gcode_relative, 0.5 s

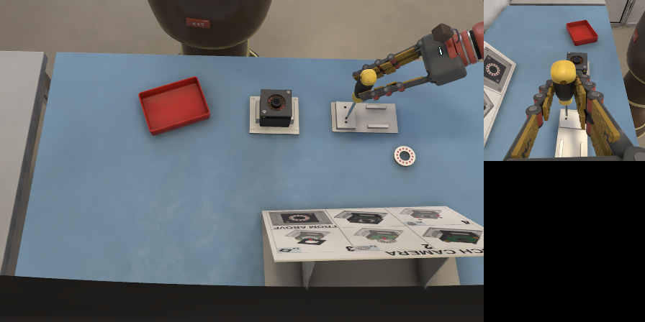R 418 406 191, 19 -80 -57, -97 -23 0, 30. Base. Camera 934 202 1029, -35 -3 -94, -13 99 1

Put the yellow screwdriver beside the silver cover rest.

G91 G1 X1.3 Y3.2 Z-11.4 A-0.1 B0.1 C-0.1 S0.3
